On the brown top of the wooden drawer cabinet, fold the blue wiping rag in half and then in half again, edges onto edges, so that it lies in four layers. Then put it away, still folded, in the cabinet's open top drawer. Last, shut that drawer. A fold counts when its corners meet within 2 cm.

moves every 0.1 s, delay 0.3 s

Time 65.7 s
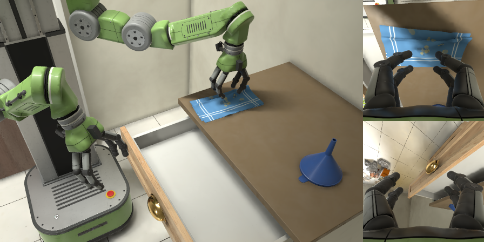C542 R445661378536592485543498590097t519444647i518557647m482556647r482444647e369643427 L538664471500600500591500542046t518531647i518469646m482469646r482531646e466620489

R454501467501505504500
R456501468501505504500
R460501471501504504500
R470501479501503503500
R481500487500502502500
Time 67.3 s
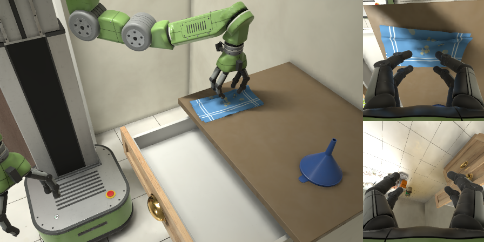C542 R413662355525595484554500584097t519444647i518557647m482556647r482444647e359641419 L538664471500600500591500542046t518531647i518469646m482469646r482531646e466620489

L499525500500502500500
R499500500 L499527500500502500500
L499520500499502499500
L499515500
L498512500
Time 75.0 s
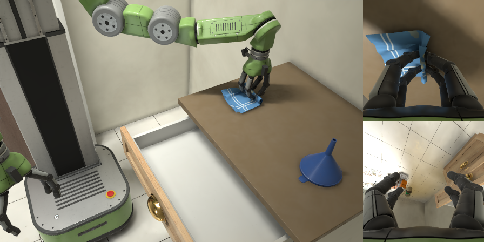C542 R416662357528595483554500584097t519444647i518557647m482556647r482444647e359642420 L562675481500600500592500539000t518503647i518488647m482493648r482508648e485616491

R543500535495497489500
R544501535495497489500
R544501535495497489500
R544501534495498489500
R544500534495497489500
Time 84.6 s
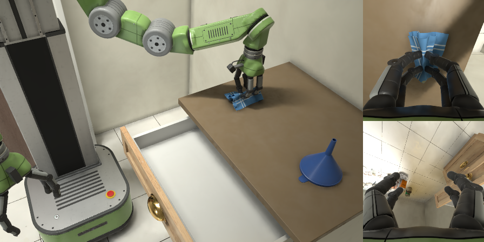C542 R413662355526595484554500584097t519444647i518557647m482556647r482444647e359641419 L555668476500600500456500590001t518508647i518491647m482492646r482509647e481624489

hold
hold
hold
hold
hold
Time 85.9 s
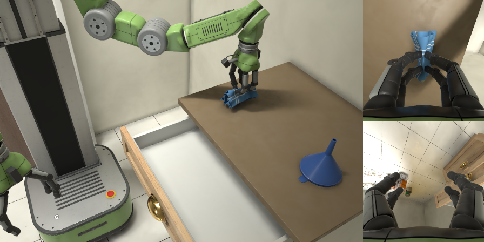C542 R413662355526595484554500584097t519444647i518557647m482556647r482444647e359641419 L546662469501600500456500590001t518508647i518491647m482492646r482509647e473624486

L455499464
L454499464
L454499464
L454499465500499501500
L455500465
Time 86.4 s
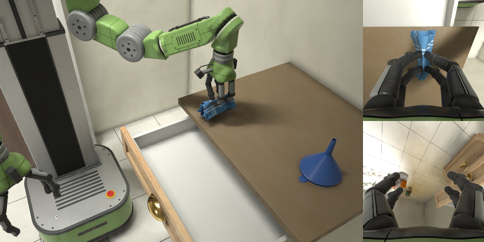C542 R413662355526595484554500584097t519444647i518557647m482556647r482444647e359641419 L524661451501600500455500589001t518508647i518491647m482492646r482509647e458627482

L456504465
L458510467
L468524475
L479537485
L490547493
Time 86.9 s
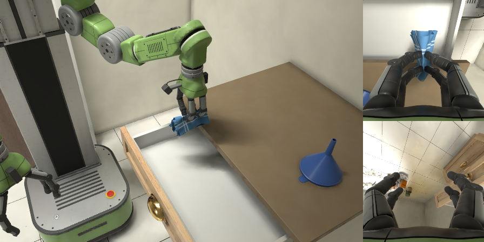C542 R413662355526595484554500584097t519444647i518557647m482556647r482444647e359641419 L502662433500600501454499589001t518508647i518491647m482492646r482509647e446628479

L497550499
L500549501
L499546501
L498537502
L497528504
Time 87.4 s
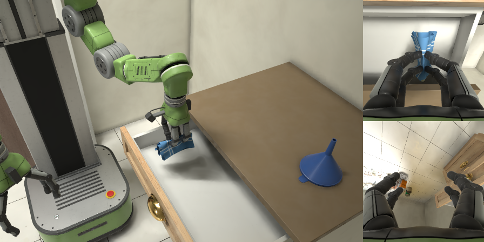C542 R413662355526595484554500584097t519444647i518557647m482556647r482444647e359641419 L495684427499600501454499589001t518508647i518491647m482492646r482509647e443644479

L497522505
L497521506
L497521506
L497519505
L497512503
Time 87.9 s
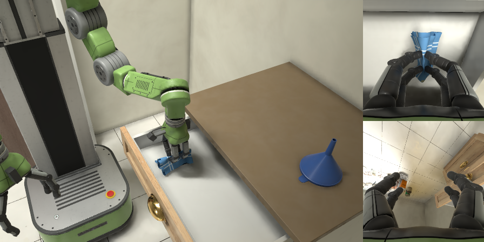C542 R413662355526595484554500584097t519444647i518557647m482556647r482444647e359641419 L494701429499600501454499589001t518508647i518491647m482492646r482509647e440650482

Le497487503
hold
Le498485502
hold
hold
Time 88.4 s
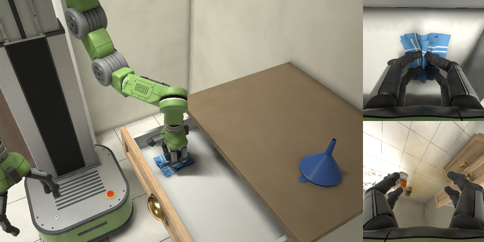C542 R413662355526595484554500584097t519444647i518557647m482556647r482444647e359641419 L493706430500600500454500589001t518508647i518491647m482492646r482509647e439651484

Lr500459471
Lt501476485i500535477m500533478r500466478
Lt501496495i500511492m500509493r500490492
Lt501517499i500486499m500484499r500514499
Lt500521500i500478500m500478500r500521500
Lt500522501i500475502m500475502r500524502
Lt500516500i500480501m500487501r500520501
Lt500508500i500486500m500496501r500515501
Lt500506500m500498501r500510501
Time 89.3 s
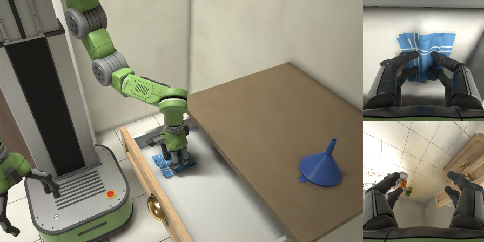C542 R413662355526595484554500584097t519444647i518557647m482556647r482444647e359641419 L493707430500600500454500589043t518530646i518471646m482471646r482527646e439651484

Lt500493500i500511499m500509499r500490499
Lt500481496i500529493m500524492r500473493
Lt500470491i500543484m500537484r500459484
Lt500475492i500534486m500530486r500467486
Lt500489498i500513497m500512497r500486496
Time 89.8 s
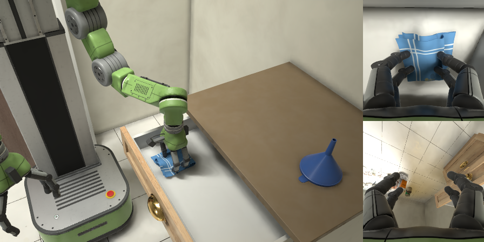C542 R413662355526595484554500584097t519444647i518557647m482556647r482444647e359641419 L493707430500600501454499589023t518522644i518483642m482486642r482516642e439651484

Lt500497501i500502503m500506501r500492500
L500499501t500499502i500499503m500503502r500496501
Lt500500501i500498503m500501501r500498501
Lt500501501i500497502m500500501r500499501
Lt500501501i500496502m500499501r500500501
Lt500502501i500496502m500498502r500501501
L500500501i500496502
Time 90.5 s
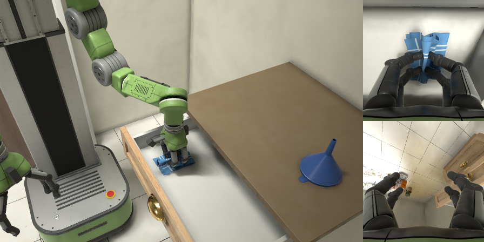C542 R413662355526595484554500584097t519444647i518557647m482556647r482444647e359641419 L493707430500600500454499589007t518514644i518491643m482490644r482510644e439651484

Lt500501501m500498501r500502501
Lt500501501
L500499500t500501501i500497502m500498501
Lt500504501i500494502m500495501r500506502
Lt500510501i500487502m500487501r500514502
Lt500514500i500482501m500483501r500519501
L499500501t500512500i500483500m500485500r500517500
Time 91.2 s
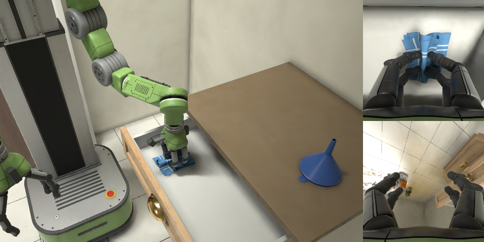C542 R413662355526595484554500584097t519444647i518557647m482556647r482444647e359641419 L493706430500600500454499589013t518516646i518487645m482487646r482512645e439651484

Li500487500m500491500r500514500
Li500491500m500494500r500511500
Li500493500m500495500
Lt500501500r500507500
Lt500501500r500506501
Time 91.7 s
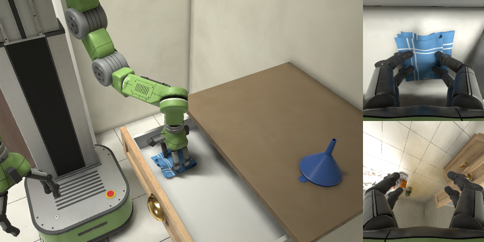C542 R413662355526595484554500584097t519444647i518557647m482556647r482444647e359641419 L493706430500600500454499589047t518531647i518468646m482470646r482530646e439651484

Li500498500
Li500498500r500504501
Lt500496499i500505500m500505500r500495500
Lt500492499i500512499m500511499r500489499
L499495501t500491498i500513498m500512498r500488498
L499486501t500494499i500509499
L500476500t500496500m500504500r500496500
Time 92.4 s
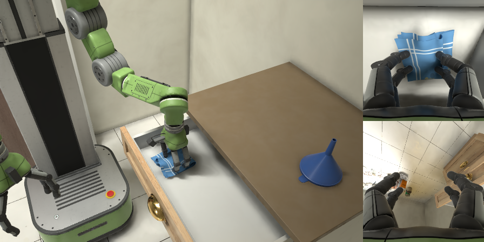C542 R413662355526595484554500584097t519444647i518557647m482556647r482444647e359641419 L493706430500600501454499589043t518528646i518469646m482472646r482530646e439651484

L500470500t500506502i500494502m500492502r500507502
L499463500t500510502i500491502m500488502r500510502
L499465500t500509501
L500479500
hold
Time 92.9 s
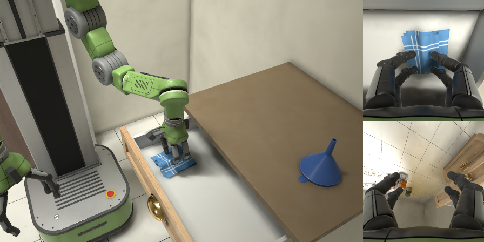C542 R413662355526595484554500584097t519444647i518557647m482556647r482444647e359641419 L493695430500600500454500589040t518528647i518472646m482474646r482527646e440649483

hold
L499484501
L499468501
L497454499
L492451498501500499500t500497500i500503500m500503500r500498500
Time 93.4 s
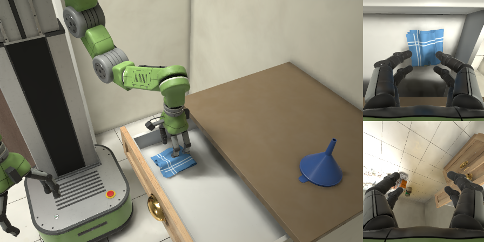C542 R413662355526595484554500584097t519444647i518557647m482556647r482444647e359641419 L493689430499600501454499589048t518532647i518469647m482468646r482531646e441646482

L477459491504500492500t500495500i500505500m500505500r500495500
L460474484508500486500t500495500i500505500
L449486479510500482500t500495500i500505500m500505500r500495500
L446493478510500481500t500495500i500505500m500505500r500496500
L446501478510500481500t500495500i500505500m500505500r500496500
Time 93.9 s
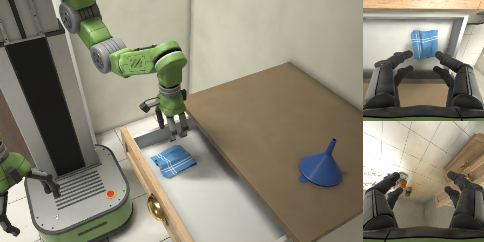C542 R413662355526595484554500584097t519444647i518557647m482556647r482444647e359641419 L488669428507600504454500589041t518528647i518472647m482471646r482529646e436635481

L447506478509500481500t500495500i500505500m500505500r500496500
L448512478509500481500t500495500i500505500m500505500r500496500
L451518480509500482500t500495500i500505500m500505500r500496500
Re500501499 L461528485507500487500t500495500i500505500m500505500r500496500e485483480
L473537490504500492500t500495500i500505500m500505500r500496500
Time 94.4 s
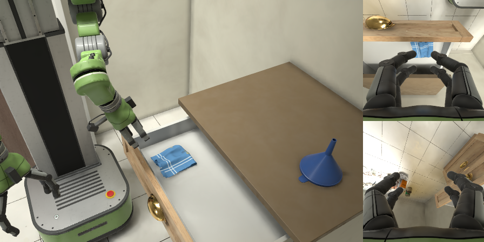C542 R413662355526595484554500584097t519444647i518557647m482556647r482444647e359641419 L459668416543588522454500589024t518520647i518480647m482479646r482522646e425631477

L486544495501500497500t500495500i500505500m500505500r500496500
L496545500t500495500i500505500m500505500r500496500
L506538504t500495500i500505500m500505500r500496500
L512530507t500495500i500505500m500505500r500496500
L517518510t500495500i500505500m500505500r500496500
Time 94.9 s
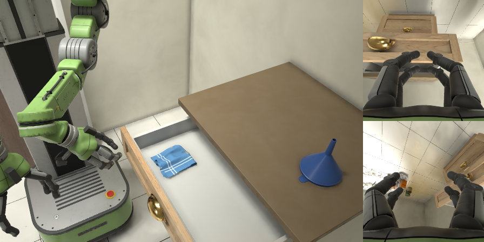C542 R413662354526595484554500584097t519444647i518557647m482556647r482444647e359641419 L447684411556578529453500588011t518513647i518486647m482486646r482517646e420633469

L521508512t500495500i500506500m500505500r500496500
L523501513t500497500m500505500r500496500
L524500514r500496500
L528499517r500496500
L536500520r500495500
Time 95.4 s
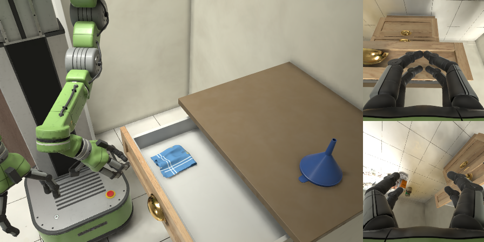C542 R413662355526595484554500584097t519444647i518557647m482556647r482444647e359641419 L456695415554579529454500589000t518506647i518492648m482494647r482511646e422639474

L540500522r500495500
L542500522t500495498i500507497m500505498r500496498
L541500522i500508497m500506498r500495498
L541500522
L540499522t500495498i500508497m500505498
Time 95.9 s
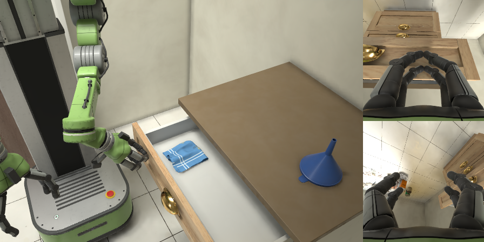C542 R413662354526595484554500584097t519444647i518557647m482556647r482444647e359641419 L471695423554579529453500588000t518506647i518493648m482494647r482508647e426642483

L540499522r500496498
L539499522t500496498i500507497
L538500522
L534500519
L529499516r500495498
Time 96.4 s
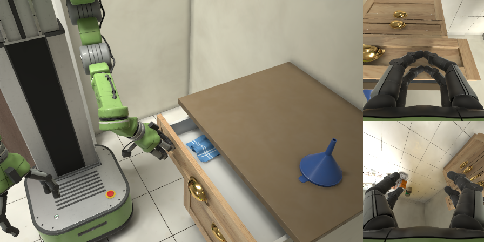C542 R413662354526595484554500584097t519444647i518557647m482556647r482444647e359641419 L491695434554579529453500589000t518505647i518493648m482496647r482508647e428644488

L521499512
L515499509r500495498
L512499507t500496498i500506497
L512499507m500504498
L512499507t500497498
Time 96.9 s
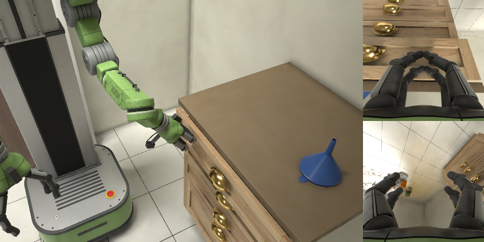C542 R413662355526595484554500584097t519444647i518557647m482556647r482444647e359641419 L507695442554579529454500589000t518506647i518494648m482496647r482508646e430645489

L512499507r500496498
L507500504t500497498
Li500505497
hold
hold
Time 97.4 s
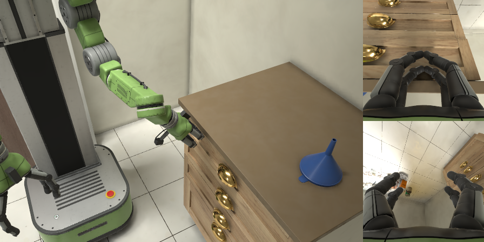C542 R413662355526595484554500584097t519444647i518557647m482556647r482444647e359641419 L512695445554579528454500589000t518506647i518494647m482496646r482508646e431645488

L501500502i500505498
L503500503
Lt500497498m500503498
Li500505498
hold
hold
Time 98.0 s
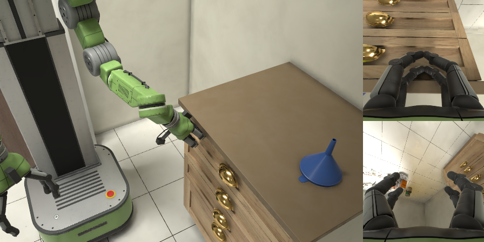C542 R413662354526595484554500584097t519444647i518557647m482556647r482444647e359641419 L512695445554579529454500589000t518506646i518494647m482496646r482509646e431645488

L492499496t500498499i500504498m500503499r500497499
L480498490t500507501i500495500m500494501r500505501
L467496484t500523502i500478502m500478502r500520502
L461492480t500531501i500467501m500467501r500529501
L463490481t500525499i500472500m500472500r500525500
L470491485
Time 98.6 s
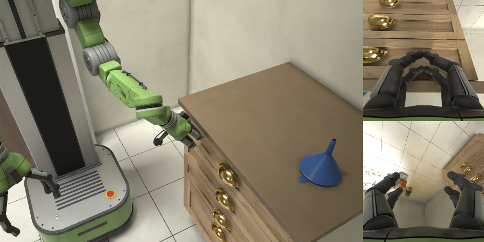C542 R414662355526595484554500584097t519444647i518557647m482556647r482444647e359641419 L506695442555579529454500589012t518515647i518487647m482489647r482514647e429645489

L482495492t500504499i500494499m500494499
L493498497
Li500500499
Lt500499500i500501500r500499500
Li500501500
